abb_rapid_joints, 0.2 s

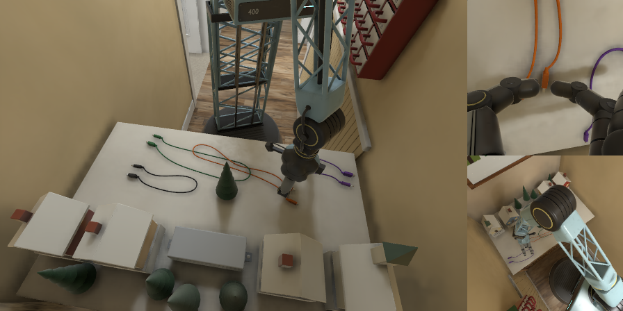R joints 18 55 16 109 -38 22 -108, 666 -57 40, 0 0 -100, -71 70 0, 14, tips 0 -20 157, 30 121 160, 0 17 160, -30 124 157. Torso joints 659. Base. Camera 923 -321 676, -52 15 -84, 24 97 2
MoveAbsJ [18.2,54.8,16.1,108.8,-38.0,21.8,-108.3], vmax, fine, tool0;
g_MoveTo 13.7;
Set_thumb [0.0,-19.6,157.4];
Set_index [30.3,121.0,160.3];
Set_middle [0.0,17.4,159.7];
Set_ring [-30.3,124.2,157.1];
Set_torso [658.7];
Set_base [0.0,0.0,0.0];

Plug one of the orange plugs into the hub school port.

MoveAbsJ [17.3,55.4,15.1,108.5,-37.2,21.0,-106.2], vmax, fine, tool0;
g_MoveTo 13.4;
Set_thumb [0.0,-20.1,157.4];
Set_index [30.3,124.8,156.6];
Set_middle [0.0,16.6,159.6];
Set_ring [-30.3,124.4,157.9];
Set_base [0.1,0.0,0.0];
